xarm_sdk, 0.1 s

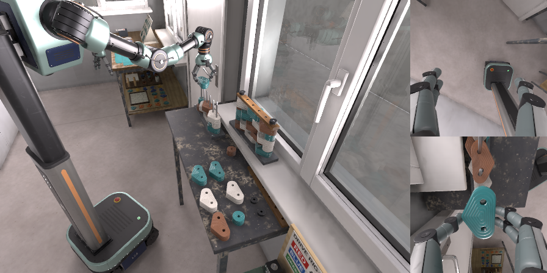R 653 -275 204, 0 1 -100, -84 54 0, 51, tips 0 -35 145, 12 34 146, -12 33 146. L 425 327 176, 0 0 -100, 0 -100 0, 126, tips 0 75 145, 12 -74 147, -12 -74 147. Base. Camera -295 -1039 782, 61 49 -62, 62 -78 0
right.set_servo_cartesian([653.3, -274.6, 203.6, -180.0, 0.5, -122.8])
right.set_gripper_position(346)
right.move_thumb(0.0, -34.7, 145.1)
right.move_index(11.5, 33.9, 146.1)
right.move_middle(-11.5, 33.5, 146.5)
left.set_servo_cartesian([424.5, 326.9, 176.3, 180.0, 0.0, 0.0])
left.set_gripper_position(850)
left.move_thumb(0.0, 75.1, 145.4)
left.move_index(11.5, -74.1, 146.5)
left.move_middle(-11.5, -74.1, 146.5)
base.move(0.0, 0.0, 0.0)

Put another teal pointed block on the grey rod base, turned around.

right.set_servo_cartesian([653.5, -274.1, 199.4, -180.0, 0.4, -122.8])
right.set_gripper_position(248)
right.move_thumb(0.0, -12.0, 139.3)
right.move_index(11.5, 16.2, 142.3)
right.move_middle(-11.5, 15.1, 142.6)
left.set_servo_cartesian([424.3, 326.9, 176.4, 180.0, 0.0, 0.0])
base.move(0.0, 0.1, 0.0)
